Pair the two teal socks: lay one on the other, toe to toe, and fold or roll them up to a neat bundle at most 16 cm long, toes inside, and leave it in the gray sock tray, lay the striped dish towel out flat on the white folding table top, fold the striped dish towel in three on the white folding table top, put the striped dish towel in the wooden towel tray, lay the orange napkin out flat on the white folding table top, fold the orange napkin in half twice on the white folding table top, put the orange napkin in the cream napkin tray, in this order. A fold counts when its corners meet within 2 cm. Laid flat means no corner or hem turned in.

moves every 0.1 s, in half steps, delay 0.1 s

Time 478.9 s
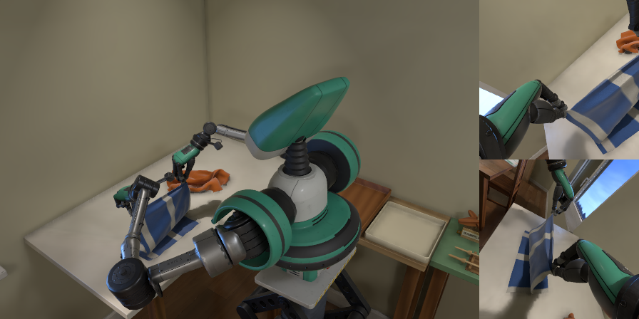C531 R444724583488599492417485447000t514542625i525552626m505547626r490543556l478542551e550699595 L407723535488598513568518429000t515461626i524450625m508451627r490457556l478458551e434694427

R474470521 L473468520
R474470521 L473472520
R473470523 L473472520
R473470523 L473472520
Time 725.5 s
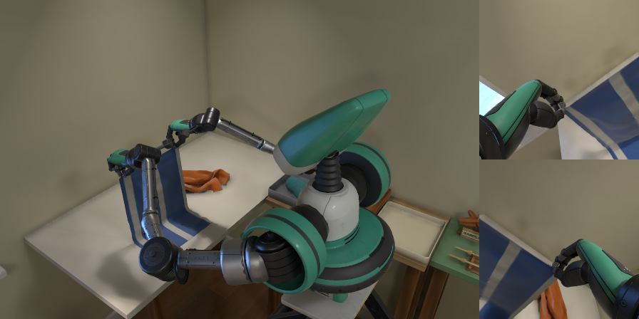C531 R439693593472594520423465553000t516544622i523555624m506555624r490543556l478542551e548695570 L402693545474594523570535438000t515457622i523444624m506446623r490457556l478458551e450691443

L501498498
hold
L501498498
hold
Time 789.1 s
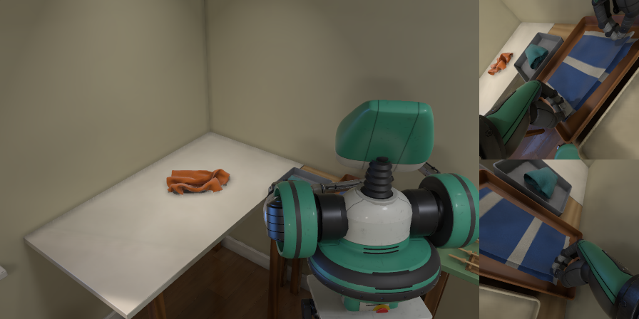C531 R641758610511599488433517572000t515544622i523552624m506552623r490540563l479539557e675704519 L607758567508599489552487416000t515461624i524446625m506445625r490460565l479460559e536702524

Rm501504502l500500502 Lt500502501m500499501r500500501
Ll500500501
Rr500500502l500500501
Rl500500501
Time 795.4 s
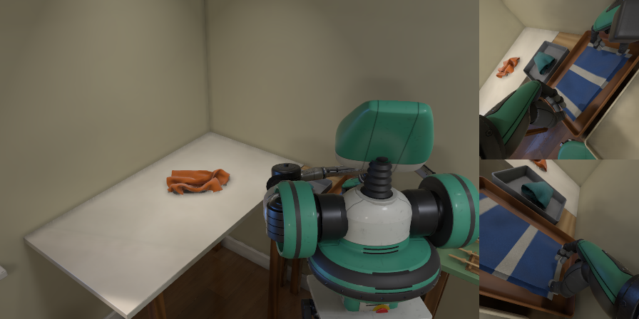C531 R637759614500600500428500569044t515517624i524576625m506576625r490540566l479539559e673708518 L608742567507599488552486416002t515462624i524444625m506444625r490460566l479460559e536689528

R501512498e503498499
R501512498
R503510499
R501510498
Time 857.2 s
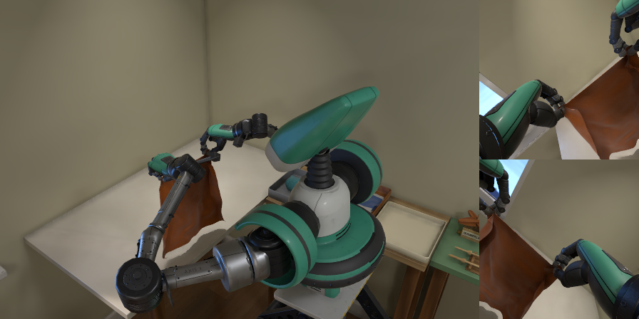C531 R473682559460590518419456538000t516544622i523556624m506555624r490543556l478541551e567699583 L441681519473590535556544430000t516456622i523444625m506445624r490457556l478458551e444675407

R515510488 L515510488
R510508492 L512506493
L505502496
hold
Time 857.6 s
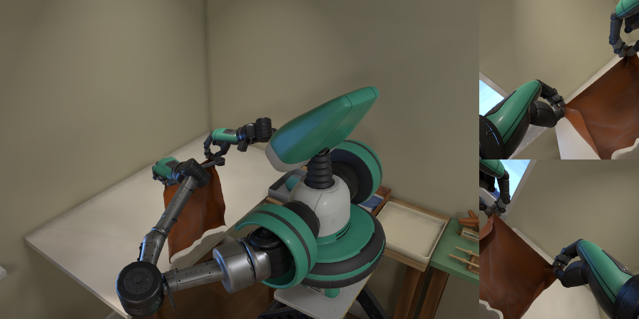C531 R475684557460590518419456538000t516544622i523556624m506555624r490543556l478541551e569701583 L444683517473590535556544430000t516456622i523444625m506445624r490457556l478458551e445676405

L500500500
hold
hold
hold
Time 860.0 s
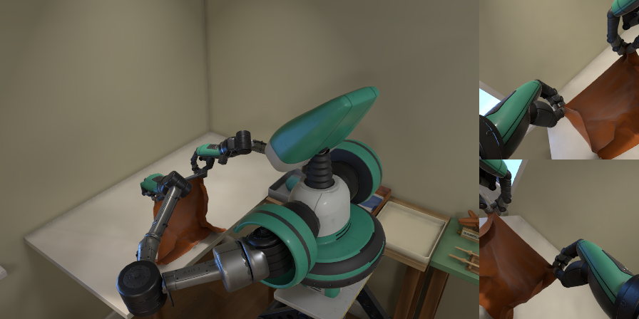C531 R462706567469594515415466540000t516544622i523556624m506555624r490543556l478541551e569707580 L431706527479594527559534427000t516456622i523444625m506445624r490457556l478458551e444683412

R478528519498500496500 L476528518497500498500
R477528521498500496500e491500499 L476526518497500498500
R475528520 L476528518497500498500
R475528520499500497500 L475528520497500498500
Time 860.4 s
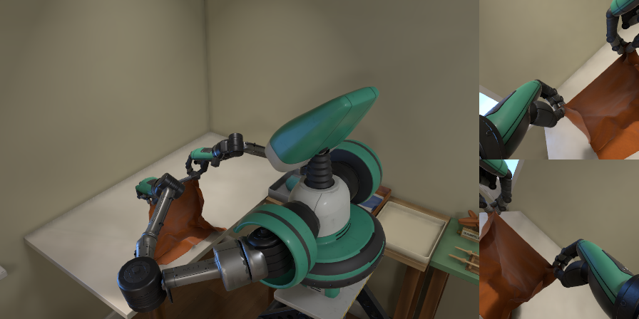C531 R457713572472595513414469540000t516544622i523556624m506555624r490543556l478541551e567708579 L426713531481595523560530426000t516456622i523443625m506445624r490457556l478458551e443684417

R478528519498502496500 L475528520
R477528521498502496500 L476528518499498497500
R475528520499500497500 L476528518497500498500
R475528520499500497500 L474528519497500498500
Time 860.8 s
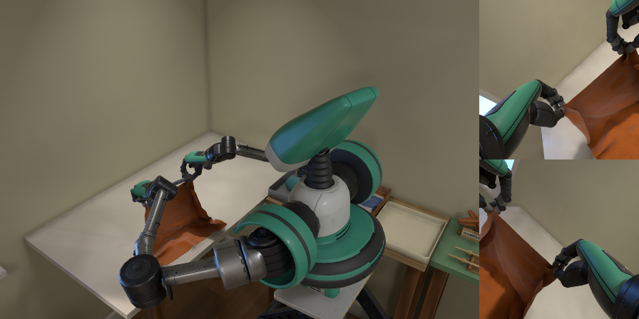C531 R452718575475596512413472541000t516544622i523556624m506555624r490543556l478541551e564708578 L421718535482596522561528426000t516456622i523443625m506445624r490457556l478458551e443686420

R476528518499500497500 L475528520497500498500
R479526517499500497500 L477526516
R480520516499500497500 L481522514498500499500
R483516511 L485516512
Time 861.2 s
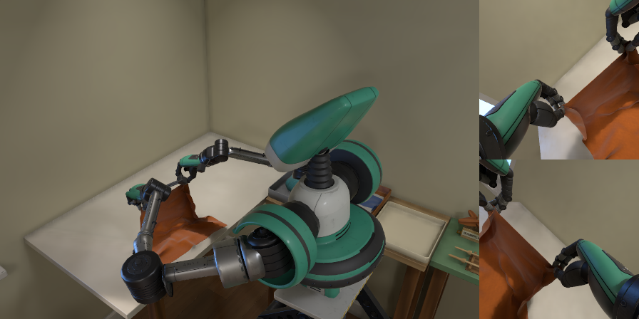C531 R447724579478597511412475541000t516544622i523556624m506555624r490543556l478541551e561709576 L416725539484597519561525425000t516455622i523443625m506445624r490457556l478458551e443688425

R490512508498500499500 L488510507
R497506505 L495506504500500500500
R499500502
hold
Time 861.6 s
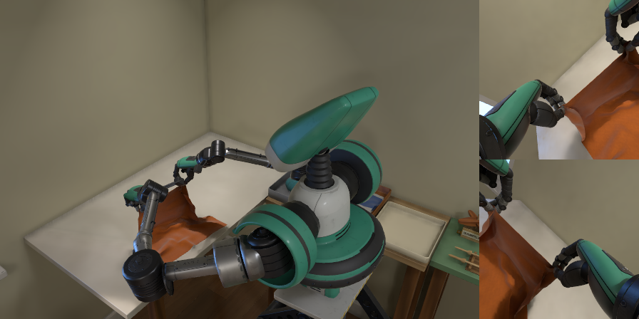C531 R445727581479597510412476541000t516544622i523556624m506555624r490543556l478541551e559709575 L414727541485597519561524425000t516455622i523443625m506445624r490457556l478458551e443689428

hold
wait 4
R504498498 L502498497 B501500500
R506498494 L506498494 B503500500
R509500494 L507500493 B505500500
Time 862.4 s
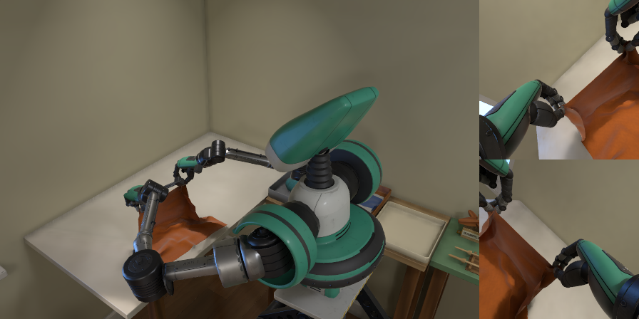C531 R445726581478597511412476541000t516544622i523556624m506555624r490543556l478541551e559709575 L414727540484597519561524425000t516455622i523443625m506445624r490457556l478458551e443689428

R510502495 L510500492 B507500500
R513500492 L513500492 B508500500
R515500488 L515500488 B510500500
R519500486 L517500485e500494486 B512500500
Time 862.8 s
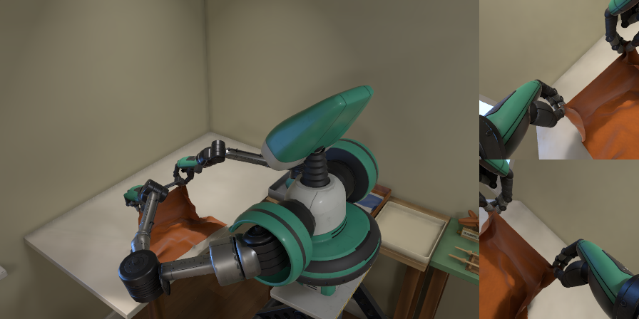C531 R445727581478597511412476541000t516544622i523556624m506555624r490543556l478541551e558710577 L414727540485597519561524425000t516455622i523443625m506445624r490457556l478458551e441689427

R520498484 L520500484 B513500500
R521500485 L521500483 B513500500
R524500482 L524500482 B514500500
R525498480e519498508 L525500480 B516500500
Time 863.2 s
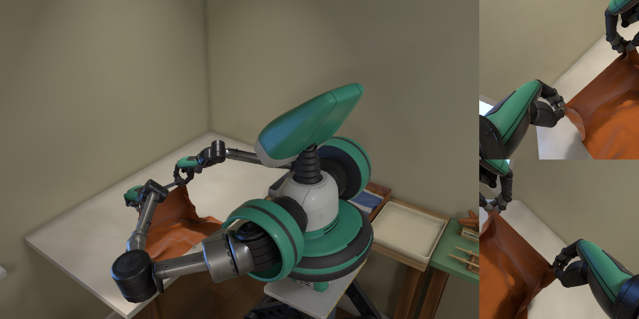C531 R445727581478597511412476541000t516544622i523556624m506555624r490543556l478541551e558711581 L414727540484597519561525425000t516455622i523443625m506445624r490457556l478458551e437689427

R525500480 L525500480 B516500500
R525502483 L525500480 B516500500
R527500480 L526498479 B516500500
R526498479 L527498480 B516500500
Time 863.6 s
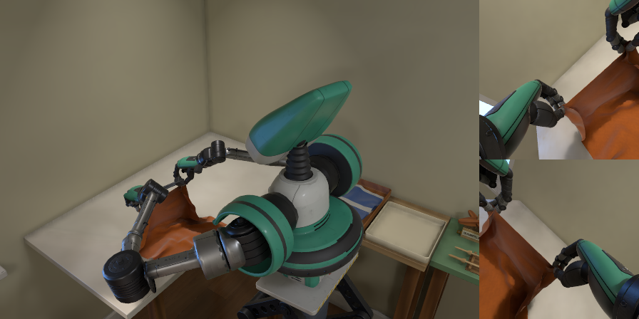C531 R445727581478597511412476541000t516544622i523556624m506555624r490543556l478541551e557711586 L414727540484597519561525425000t516455622i523443625m506445624r490457556l478458551e432689427

R525500480 L525500480 B516500500
R524500482 L524500482 B515500500
R523500484 L521500483 B514500500
R520498484 L520500484 B513500500
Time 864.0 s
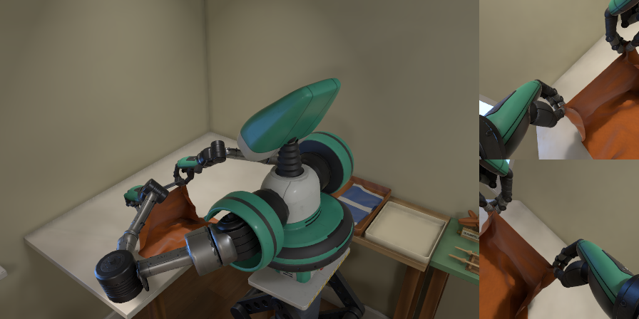C531 R445727581478597511412476541000t516544622i523556624m506555624r490543556l478541551e555712591 L414727540484597519561525425000t516455622i523443625m506445624r490457556l478458551e427689427

R519498486 L520498484e500492488 B512500500
R518500488 L516498486 B511500500
R515500488 L515498488 B509500500
R511498490 L513500492 B507500500
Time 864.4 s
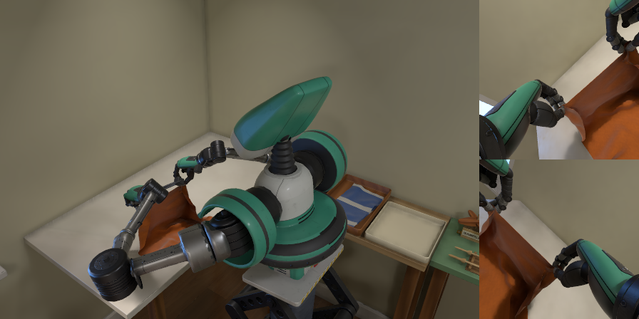C531 R445727581478597511412476541000t516544622i523556624m506555624r490543556l478541551e554713594 L414727540484597519561525425000t516455622i523443625m506445624r490457556l478458551e423688428

R510498492 L508500491 B506500500
R508498495 L506498494
B502500500
hold
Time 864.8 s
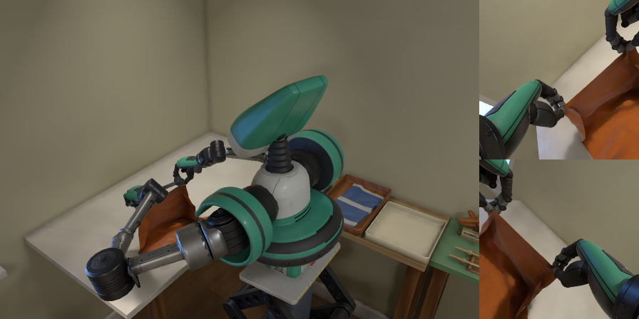C531 R445727581478597510412476541000t516544622i523556624m506555624r490543556l478541551e553713596 L414727540485597519561524425000t516455622i523443625m506445624r490457556l478458551e422688428

hold
hold
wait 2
R495506504 L495506504498500499500
R490512508499500497500 L490512508
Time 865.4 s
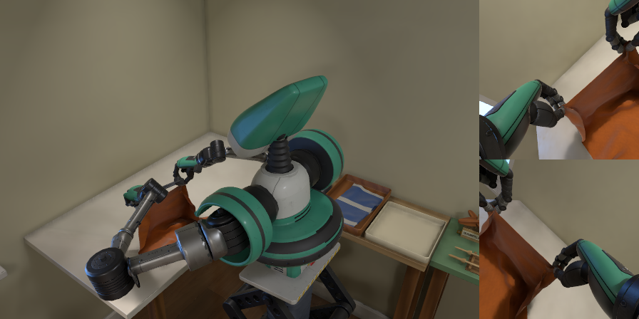C531 R445727581478597511412476541000t516544622i523556624m506555624r490543556l478541551e553713596 L414727541485597519561524425000t516455622i523443625m506445624r490457556l478458551e421688429

R482520512498500496500 L484518514497500498500
R477522516498500496500 L480522516496500495500
R476526518498500496500 L477526516496500495500
R477526516498500496500 L477526516497500498500
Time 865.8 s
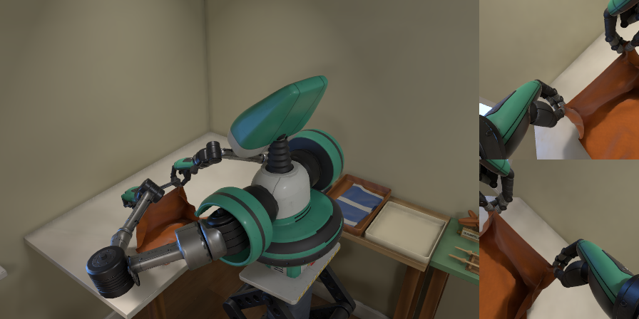C531 R441730583481598509412479542000t516544622i523556624m506555624r490543556l478541551e550714595 L411730543487598516562521424000t516455622i523443625m506445624r490457556l478458551e421689432

R477524516499498494500 L477524516497500498500
R479524517499498494500 L477524516498500496500
R479524517498500496500 L477524516498500496500
R476524518498500496500 L477524516495500497500
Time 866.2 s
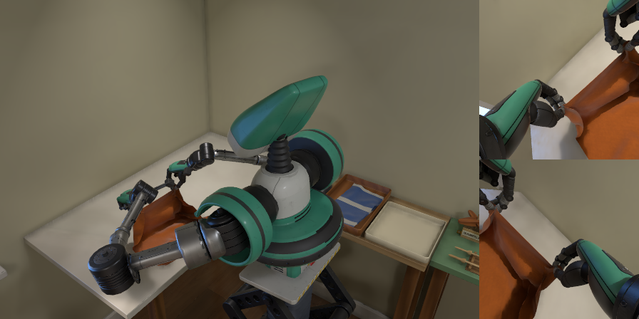C531 R436737588485599507410484541000t516544622i523556624m506555624r490543556l478541551e545714594 L405737547490599514562517424000t516455622i523443625m506445624r490457556l478458551e421692437

R476524518498500496500 L476524518495500497500
R476524518498500496500 L476524518497500498500
R476522518498500496500 L476524518497500498500
R476522518498500496500 L476522518497500498500
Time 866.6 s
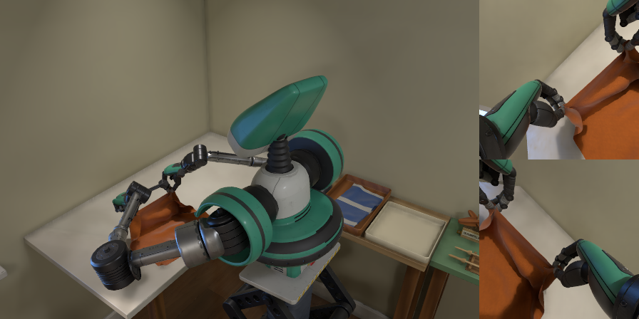C531 R431742591489599505410487541000t516544622i523556624m506555624r490543556l478541551e541715592 L400742551492599510563513423000t516455622i523443625m506445624r490457556l478458551e420693443

R476522518498500496500 L474522519497500498500
R475522520499500494500 L474522519495500497500e499498528
R477522521499500494500 L475522520
R477522521498502496500 L475520520497500498500
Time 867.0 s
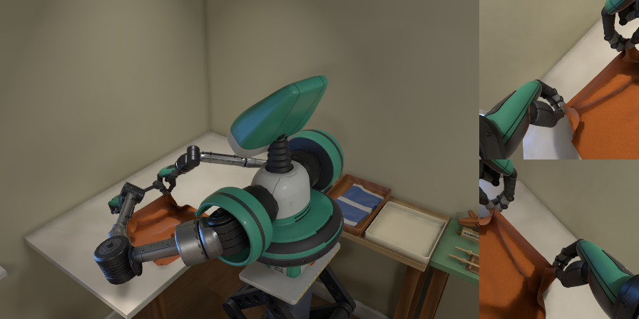C531 R426747595492600504409491541000t516544622i523556624m506555624r490543556l478541551e536714591 L395747555495600507563509423000t516455622i523443625m506445624r490457556l478458551e420694447

R475520520498502496500 L475520520495500497500
R475520520498500496500 L475518520495500497500
R475520520498500496500 L475520520497500498500
R475518520499500494500 L475520520498500496500
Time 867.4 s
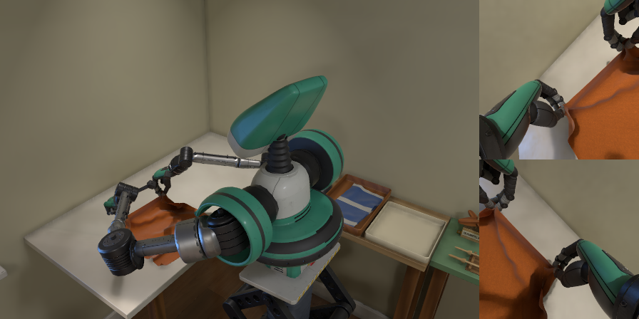C531 R421752599496600502409496542000t516544622i523556624m506555624r490543556l478541551e530713589 L390752559497600504563504422000t516455622i523443625m506445624r490457556l478458551e421695455

R479518517 L476518518498498496500
R480516516499500497500 L477514516497498498500
R484512514 L484510514
R487506508499500497500 L490506508498500499500
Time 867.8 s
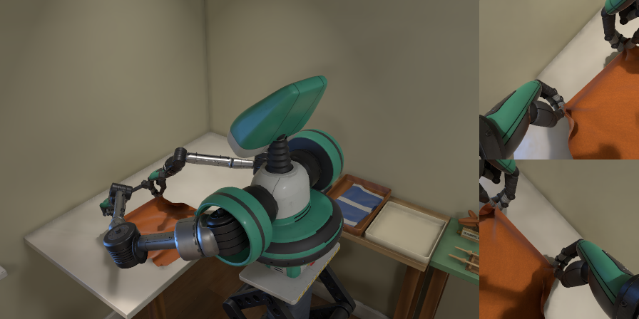C531 R416756603500600501409499542000t516544622i523556624m506555624r490543556l478541551e523712586 L385756563500600501563501423000t516455622i523443625m506445624r490457556l478458551e422696462

R495502504 L495504504
R499500502 L497500501
hold
hold
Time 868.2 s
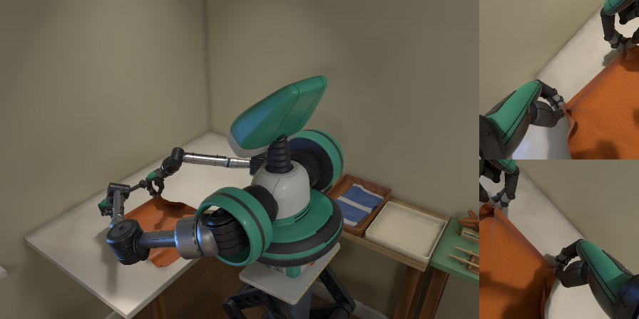C531 R414757604501600500409501542000t516544622i523556624m506555624r490543556l478541551e521710585 L383757564501600500563500423000t516455622i523443625m506445624r490457556l478458551e423696465

hold
R496502502 L496502502498500499500
R492504505498500496500 L492506505497502498500
R487508508496500495500 L487508508495502497500
R485510512497500493500 L485510512493500496500
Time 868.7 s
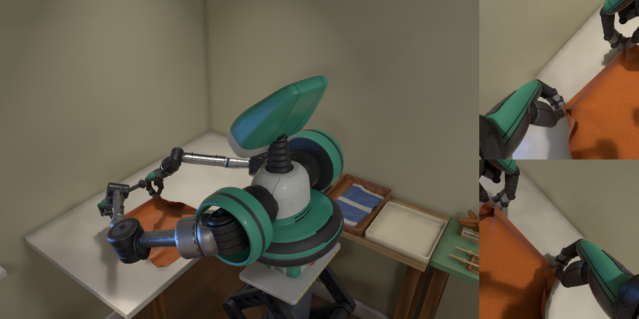C531 R413758605502600500409502542000t516544622i523556624m506555624r490543556l478541551e519710585 L382757565502600499563498422000t516455622i523443625m506445624r490457556l478458551e424696466

R485512512495500492500 L485512512493500496500
R486510510495500492500 L486512510492500495500
R489512510497500491500 L487512508492500495500
R490512508497500491500 L490510508492500495500
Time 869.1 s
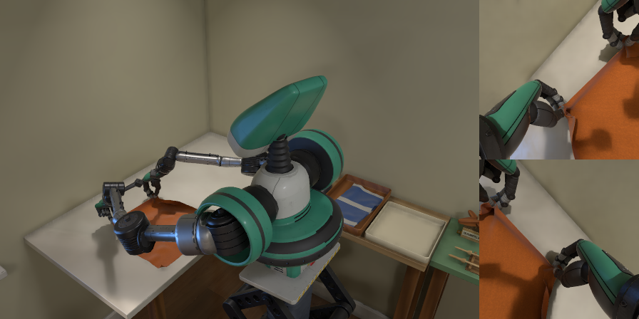C531 R410760607508600496410509542000t516544622i523556624m506555624r490543556l478541551e512706581 L379760567506600494563491423000t516455622i523443625m506445624r490457556l478458551e427696475

R492508505497500493500 L494510506493500496500
R495506504499500494500 L495508504495500497500
hold
hold
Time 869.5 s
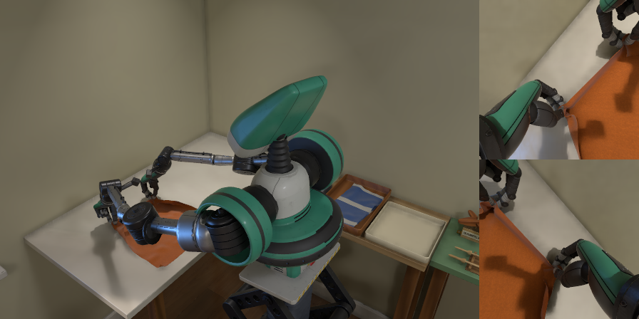C531 R409763608513599494410515541000t516544622i523556624m506555624r490543556l478541551e505700576 L378763568510599488562485423000t516455622i523443625m506445624r490457556l478458551e431695484

hold
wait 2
Rt500503498i500498499m500500499r500499502l500499501 Lt500497499i499502499m500500499r500501502l500501501
Rt500490501i500507500m500509501r500499504l501498506 Lt499511501i500493500m500492500r500502506l500501503
Rt499481503i500513501m500514502r500497507l501498505 Lt499520502i500488500m500486501l501502506
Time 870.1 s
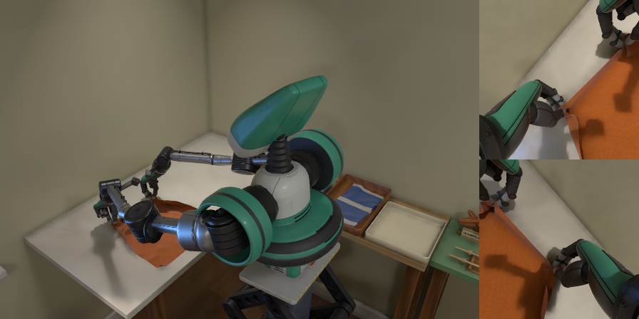C531 R409763608514599494410515541000t516544622i523557624m506555624r490543556l478541551e504700576 L378763568510599488562485423000t516456622i523443625m506445624r490457556l478458551e431695484

Rt499480503i500513501m500514502r500498507 Lt499521502i501487501m500487501
Rm500508501r500499505l500500502 Lt500513501i500492501r500500502l500501503
Rt500495500i500502500r500500502l500500502 Lr500500502l500500502
Rr500500502 Lt500501500r500500502l500500502
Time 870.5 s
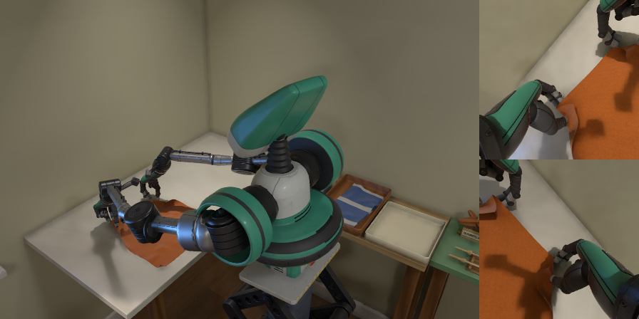C531 R409763608514599494410515541030t515525624i523570625m506570625r490540564l479539556e504700576 L378763568510599488562485423030t515476624i524430625m506431625r490459562l479460557e431695484

Rl500500502 Lr500500502
Lr500500502
Ll501500501
hold
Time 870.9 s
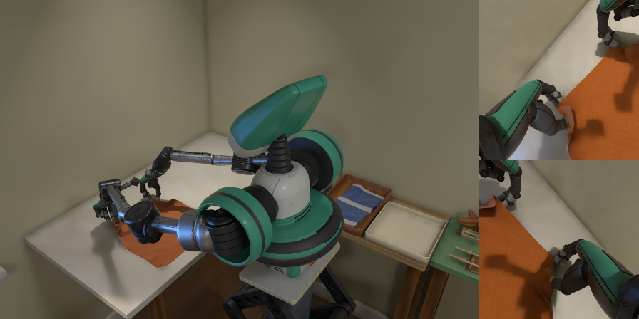C531 R409763608514599494410515541031t515524624i523570625m506570625r490540566l478539559e504700576 L378763568510599488562485423032t515477624i523430626m506430625r490459565l479461559e431695484

Lr500501501
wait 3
R501492503 L500492500
R500484504 L498482499
R501474506501502503500 L497472498503498502500
R503468502502502504500 L497468498505498503500
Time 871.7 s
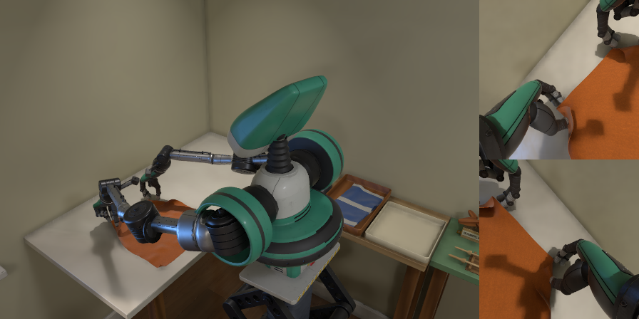C531 R408760609513599494410515541031t515524624i523570625m506570625r490540566l478539559e505700577 L377760568510599489562485423032t515477624i523430626m506430625r490460566l479461559e429694482

R507466500503500507500 L500466496507500504500
R509468497503500507500 L506466494507500504500e477486461
R509470494503500507500 L510470492505500503500
R508474491503500507500e526506522 L511472490505500503500
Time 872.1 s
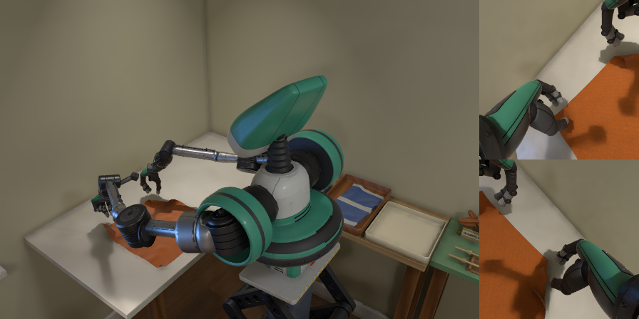C531 R410754609509599496410510542031t515524624i523570625m506570625r490540566l478539559e510702581 L377754567507600493563490423032t515477624i523430626m506430625r490460566l479461559e426692476

R508478491 L510478492505500503500
R507484493501500503500 L508486495
R505492496 L504494498
L501496498500500500500
